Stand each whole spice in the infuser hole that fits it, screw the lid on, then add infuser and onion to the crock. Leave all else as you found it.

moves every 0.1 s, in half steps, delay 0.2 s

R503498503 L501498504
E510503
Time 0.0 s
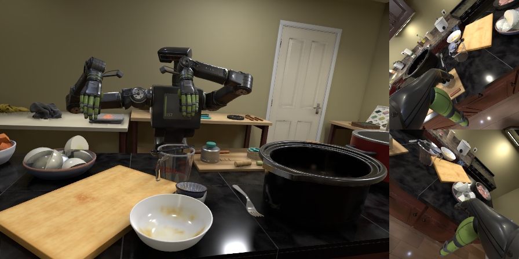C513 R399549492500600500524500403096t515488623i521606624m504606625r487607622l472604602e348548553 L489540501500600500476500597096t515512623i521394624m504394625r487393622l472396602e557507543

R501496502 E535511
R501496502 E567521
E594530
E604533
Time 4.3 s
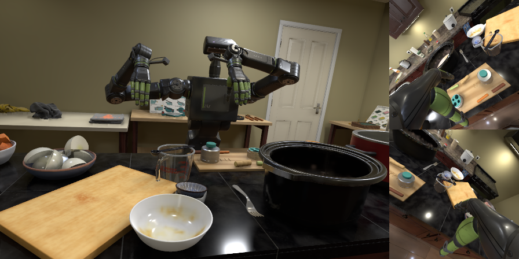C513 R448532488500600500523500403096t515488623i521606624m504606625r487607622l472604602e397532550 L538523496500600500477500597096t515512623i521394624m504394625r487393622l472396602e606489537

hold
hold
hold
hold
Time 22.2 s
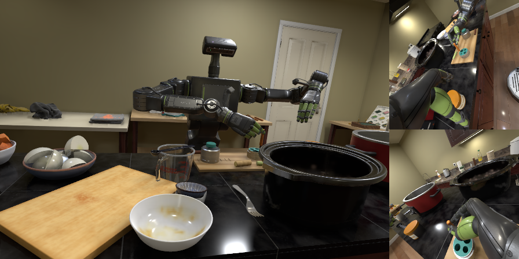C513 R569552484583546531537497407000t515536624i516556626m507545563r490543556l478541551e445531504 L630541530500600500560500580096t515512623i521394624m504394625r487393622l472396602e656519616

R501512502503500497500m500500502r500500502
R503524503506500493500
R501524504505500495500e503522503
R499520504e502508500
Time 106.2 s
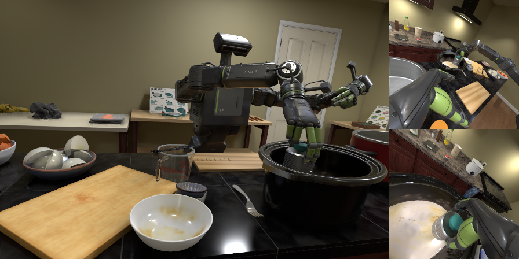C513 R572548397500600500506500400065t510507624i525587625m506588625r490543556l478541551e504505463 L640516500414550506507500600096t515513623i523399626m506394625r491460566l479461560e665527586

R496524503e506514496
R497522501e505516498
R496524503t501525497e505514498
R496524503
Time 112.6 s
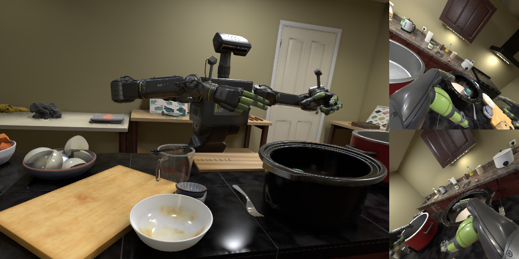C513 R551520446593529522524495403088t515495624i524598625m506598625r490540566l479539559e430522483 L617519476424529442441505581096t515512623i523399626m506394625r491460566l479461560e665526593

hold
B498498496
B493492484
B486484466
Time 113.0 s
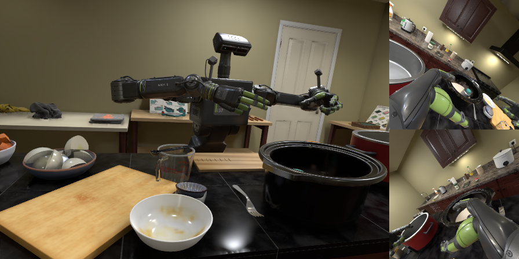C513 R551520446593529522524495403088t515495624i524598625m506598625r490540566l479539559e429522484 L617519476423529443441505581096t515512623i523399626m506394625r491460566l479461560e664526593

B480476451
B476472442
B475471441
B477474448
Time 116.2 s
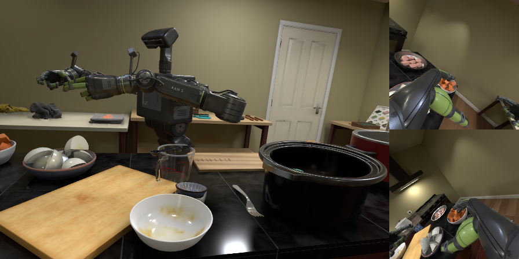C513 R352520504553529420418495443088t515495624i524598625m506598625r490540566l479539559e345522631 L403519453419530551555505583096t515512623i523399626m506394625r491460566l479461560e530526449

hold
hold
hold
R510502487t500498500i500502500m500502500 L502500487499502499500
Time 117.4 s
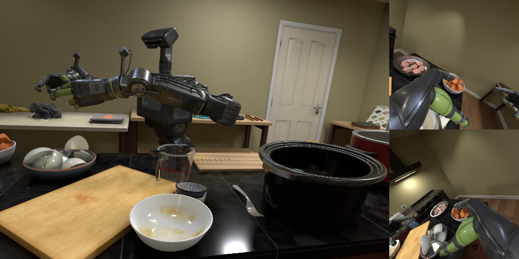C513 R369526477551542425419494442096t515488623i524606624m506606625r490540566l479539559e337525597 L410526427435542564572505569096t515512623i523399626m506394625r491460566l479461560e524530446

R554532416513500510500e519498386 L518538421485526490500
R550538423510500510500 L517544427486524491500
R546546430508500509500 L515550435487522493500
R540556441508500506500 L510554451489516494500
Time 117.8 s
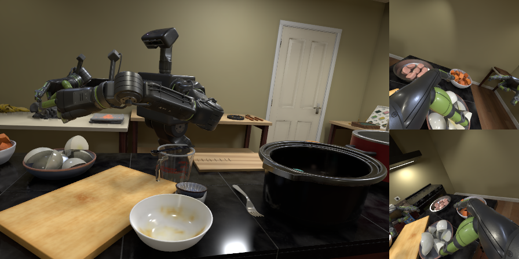C513 R381534458547552429419494441096t515488623i524606624m506606625r490540566l479539559e341526572 L414535409453552571585506553096t515512623i523399626m506394625r491460566l479461560e507532442

R536560454506500506500e530524439 L507556468492510497500
R521552473 L504546484
R510538490 L503532497
R504520501 L503516503499500499500
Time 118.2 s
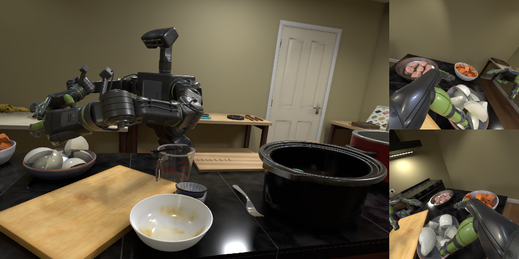C513 R388547446545557432420493441096t515488623i524606624m506606625r490540566l479539559e347531560 L416547401460557572589507544096t515512623i523399626m506394625r491460566l479461560e494532441

hold
hold
hold
hold
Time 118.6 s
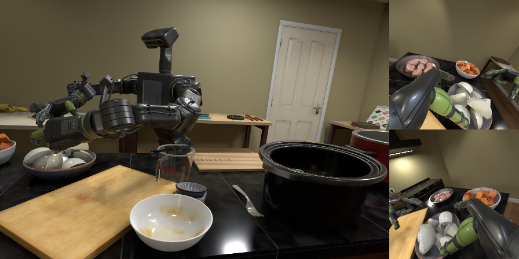C513 R389550446545557432420493441096t515488623i524606624m506606625r490540566l479539559e347533559 L416549400460557572589507544096t515512623i523399626m506394625r491460566l479461560e493532441

R500498503
L499496507
hold
hold
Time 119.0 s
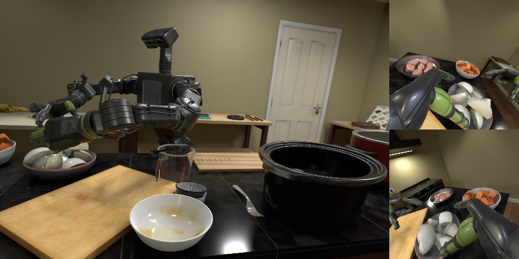C513 R389550446545557432420493441096t515488623i524606624m506606625r490540566l479539559e347533559 L416549400460557572589506544096t515512623i523399626m506394625r491460566l479461560e493532441

L500498506
hold
hold
hold
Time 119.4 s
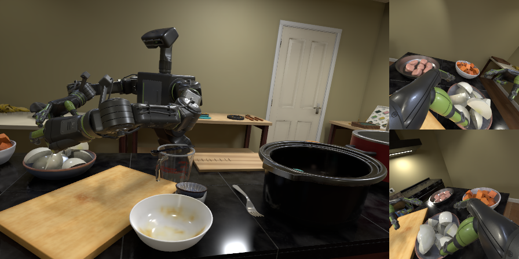C513 R389550446545557432420493441096t515488623i524606624m506606625r490540566l479539559e347533559 L416550401460557572589506544096t515512623i523399626m506394625r491460566l479461560e493533441

Le497486497
hold
Le500478497
hold
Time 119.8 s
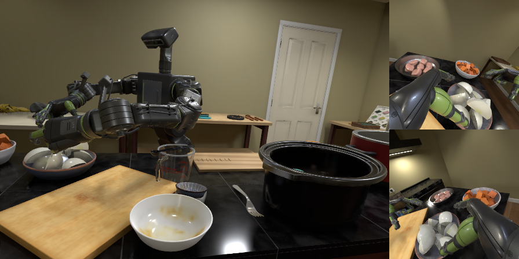C513 R389550446545557432420493441096t515488623i524606624m506606625r490540566l479539559e347533559 L416550401460557572589506544096t515512623i523399626m506394625r491460566l479461560e494531441

Le494482497
Le496480499
hold
Le492488497
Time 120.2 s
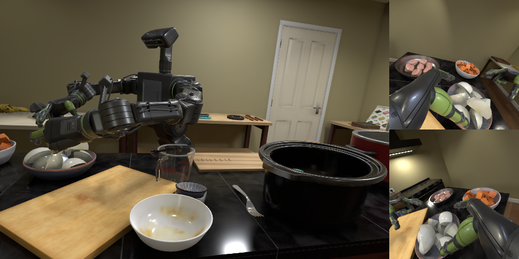C513 R389550446545557432420493441096t515488623i524606624m506606625r490540566l479539559e347533559 L416549401460557572589506544096t515512623i523399626m506394625r491460566l479461560e495526441

hold
hold
hold
R500514500 L497514503
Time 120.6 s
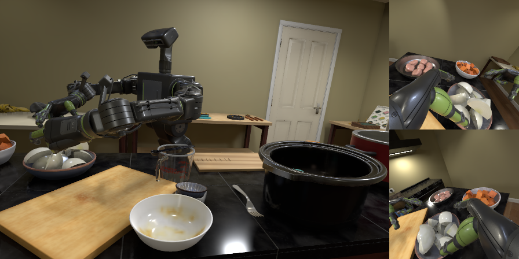C513 R389550446545557432420493441096t515488623i524606624m506606625r490540566l479539559e347533559 L416549401460557572589506544096t515512623i523399626m506394625r491460566l479461560e495525441

R497532497 L496534501
R496546496501502499500e507524496 L497546500e473534504
R497550497e507524496 L497550500e466538505
R499544499 L497548500e462530507
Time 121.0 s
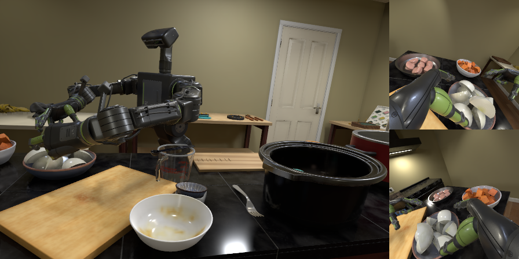C513 R388556445545557432419494441096t515488623i524606624m506606625r490540566l479539559e348537559 L415556400460557572589507544096t515512623i523399626m506394625r491460566l479461560e493529441

R497532500 L497534503e467522507
R500518503 L499516504499500499500e475514505
Le484504504
hold
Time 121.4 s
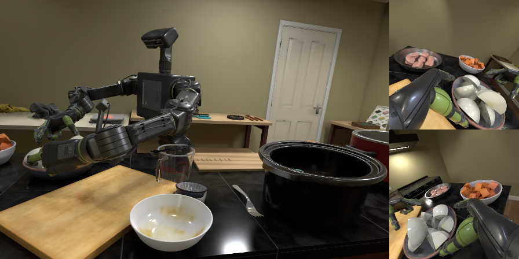C513 R387564444545557432419494442096t515488623i524606624m506606625r490540566l479539559e349541559 L415564399460557572589506544096t515512623i523399626m506394625r491460566l479461560e487534442

hold
hold
hold
hold
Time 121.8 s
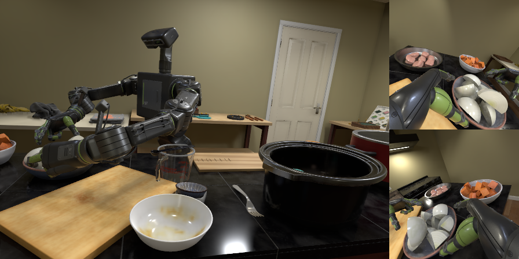C513 R388564444545557432419494442096t515488623i524606624m506606625r490540566l479539559e349541559 L415564399460558572589506544096t515512623i523399626m506394625r491460566l479461560e487534442

R497496503
hold
L501498507
hold
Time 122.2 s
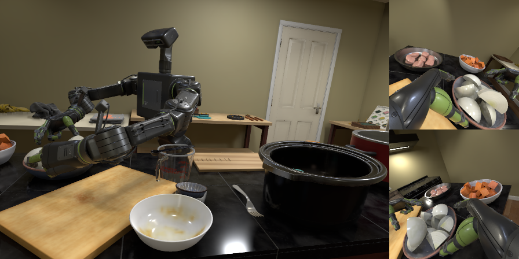C513 R387564444545557432419494442096t515488623i524606624m506606625r490540566l479539559e349541559 L415564399461558572589506544096t515512623i523399626m506394625r491460566l479461560e487534442

hold
R501512501 L500510508
R503528497 L497524511
R506536494 L493530513
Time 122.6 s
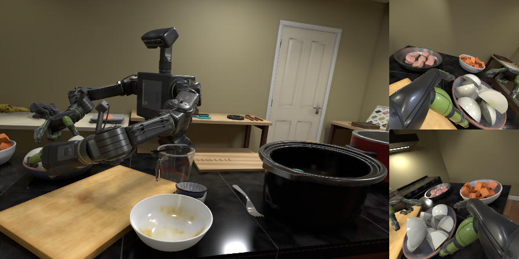C513 R387565444545557432419494442096t515488623i524606624m506606625r490540566l479539559e350542559 L415566399460558572589506544096t515512623i523399626m506394625r491460566l479461560e487534442

R504532493500498500500 L491528514
R506520492 L493518518
R509508489 L494506520
R511500489 L494498520
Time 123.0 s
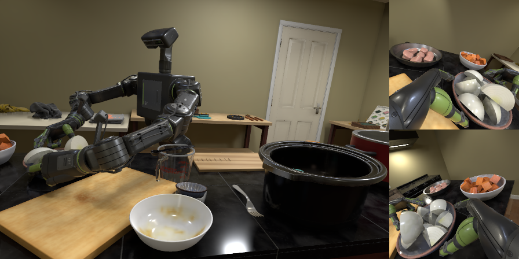C513 R388572442546557432420494441096t515488623i524606624m506606625r490540566l479539559e352546558 L413572401461557572589506544096t515512623i523399626m506394625r491460566l479461560e488538443

R511498489 L491498523i500495498
R510498490 L491498523i500494498
R507498490i499499500 L493498518
R507498493 L494496514i500497499
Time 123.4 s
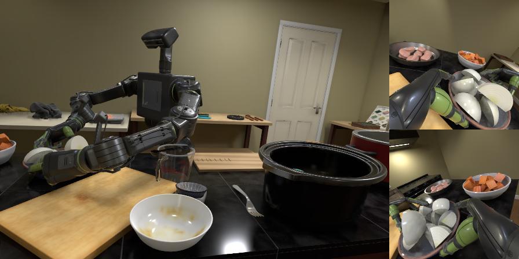C513 R390573439545558432419494441096t514487622i524607624m506607625r490540566l479539559e354547555 L411572404460558571589506545096t514514622i523397625m505392625r491460566l479461560e493539443

L496496513501502501500t503497501m502503501
R507498499499500501500t504504502i499500500m502498501
Rt505505502 Lm503504501
Rt505506502 Lt504496502m503505502
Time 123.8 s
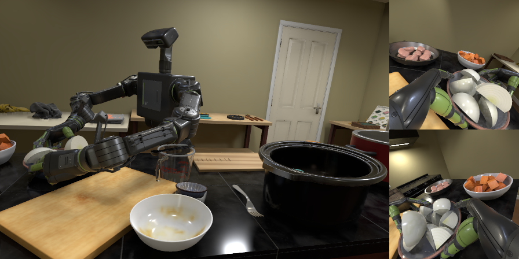C513 R390573438545558432419494441096t512484621i524605624m505608625r490540566l479539559e355547554 L411572405460557571589506545096t513515622i524393624m505391624r491460566l479461560e494540443

R506496500t506507503 Lt505495502
Rt506507503m503497501e503492492 Lt505495502m503506502
R507496496t506508504 L493496516t505494502i500501500
R510496493t507508503m503496500 L490494518m503507501
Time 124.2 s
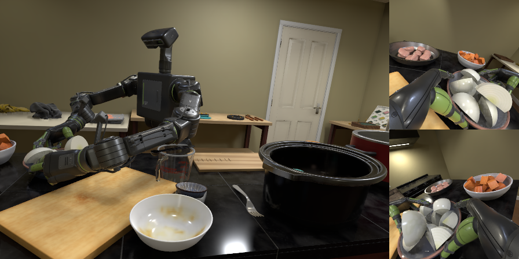C513 R390573438545558432420493441096t513485622i524605624m505608625r490540566l479539559e354547554 L411572405460557571589506545096t514514622i524394624m505391625r491460566l479461560e494540443

R510490493t508509503 L491488517m504508501
R510482496t508510504i499501499m503495501 L491484517t506493503
R510478496t509511504i499500499 L491480517t508492503m504509502
R510474496t510512505i499500500 L493478518
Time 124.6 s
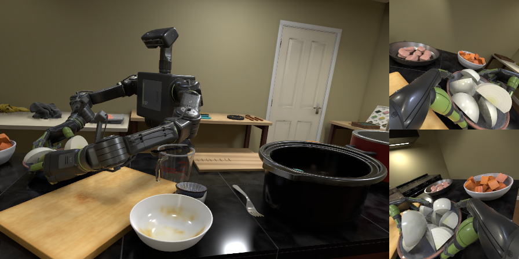C513 R391573437545559432419494441096t511484621i523605624m505608624r490540566l479539559e355546553 L411572405460558571589506546096t512515622i524395624m505391625r491460566l479461560e495539443

Rt512513505i500498501m504494502 Lt509491502m505510502
Ri500497501m505494501 L493488518t509491502m505511502
Rt513513505i500496501
Rt513514505i500501500m505493501 Lt509491502m505513502
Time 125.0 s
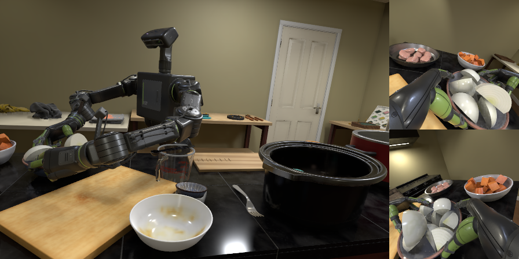C513 R391571437545559432419494441096t512485621i523603625m505608625r490540566l479539559e354545553 L411570405459558571589506546096t513513622i524395624m505390624r491460566l479461560e496539442

Rt513514504i501504499 Lt510492502
Rt514514504m505492501 Lm505515502
Rt514515504m505491502 Lt509493502m505517502
Ri500502500
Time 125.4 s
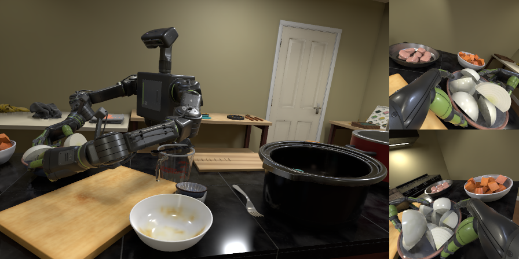C513 R390571437545559432419494441096t513485622i524604624m506609625r490540566l479539559e354545553 L411570405460558571589506545096t514512623i524395624m506389624r491460566l479461560e495539442

R510486496t514516504 Lt508492503m504518503
Rm504490502 Lm504518503
Rt514517504i499502499
Rm504490502 Lt508488503i500499500m505517502
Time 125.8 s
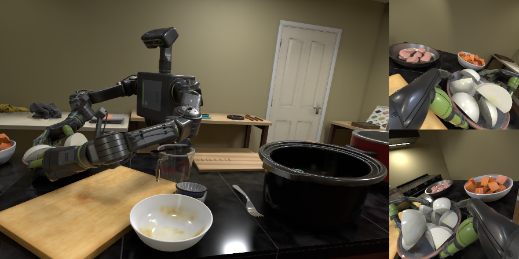C513 R391571438545559433420493441096t514485622i524605625m507608625r490540566l479539559e354545554 L411570404460558571589506546096t514515622i524395624m506392625r491460566l479461560e495539442

Rt514518505m503489502 Lt508487504
R510486493t514519505i499503499 L491492523m505517502
R510476493 L491482523t508486504m505518502
R510462493t514520505i498503499m504489501 L490468521t508485504
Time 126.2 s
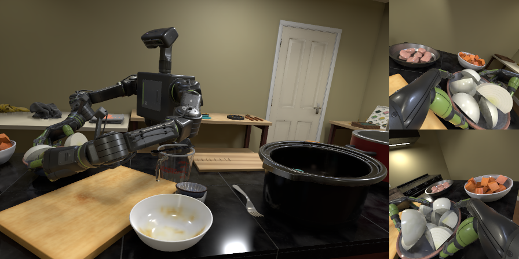C513 R391571438545559433420493441096t514485622i524605624m506608625r490540566l479539559e354545553 L411570404459558571589506546096t514515622i524394624m506392625r491460566l479461560e496539442

R509444494t515521505i498501499 L489450523
R510432496i498500500m504488501e499462484 L489436525t508484504
R507424501494500494500t515522505i498499500e496458487 L487426530504504504500
R503422509490500493500i498498500 L484426535508502506500t508484504m505519502
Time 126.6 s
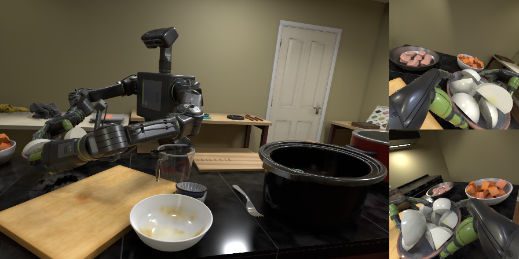C513 R391563438545559433420493441096t514485622i524605624m506608625r490540566l479539559e353540553 L411562404459558571588506546096t513515622i524394624m506392625r491460566l479461560e497535442

R494424520489498491500t515523505i498497501 L480430548511500509500t507485504
R487432530489496491500t516524505i498497501 L476436561511500509500t508486504m505520502
R480442539489494491500i498496501m504487501 L473444572510498507500t508487504
R476452546492494491500t516525505i498495501e474480545 L470454580508496506500t508488503
